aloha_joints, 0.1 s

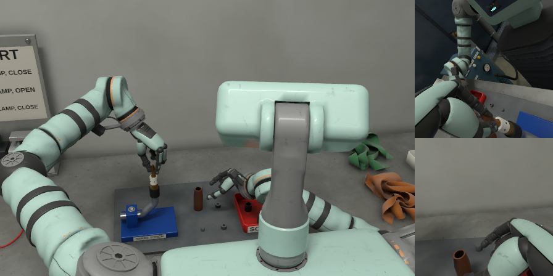R joints 45 29 -39 111 38 -74 120, 546 6 81, 22 75 -62, 96 -28 0, 29, tips 13 11 104, 13 68 105, 6 37 62. L joints 89 57 -62 79 -87 109 70, 506 156 190, 0 0 -100, 47 88 0, 0, tips 13 -30 104, 14 -47 106, 6 -36 56. Torso joints 229. Base. Camera -357 172 805, 84 -14 -52, -16 -99 1
[1.551, 1.000, -1.090, 1.378, -1.517, 1.902, 1.230, 0.00, 0.013, -0.030, 0.104, 0.014, -0.047, 0.106, 0.006, -0.036, 0.056, 0.793, 0.505, -0.682, 1.937, 0.657, -1.286, 2.100, 0.36, 0.013, 0.011, 0.104, 0.013, 0.068, 0.105, 0.006, 0.037, 0.062, 0.229, 0.000, 0.000, 0.000]

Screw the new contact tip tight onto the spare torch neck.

[1.700, 0.887, -1.302, 1.191, -1.594, 2.226, 0.607, 0.00, 0.014, -0.037, 0.101, 0.016, -0.035, 0.102, 0.005, -0.036, 0.054, 0.793, 0.504, -0.682, 1.936, 0.658, -1.286, 2.099, 0.36, 0.013, 0.011, 0.104, 0.013, 0.068, 0.105, 0.006, 0.037, 0.062, 0.229, 0.000, 0.000, 0.000]
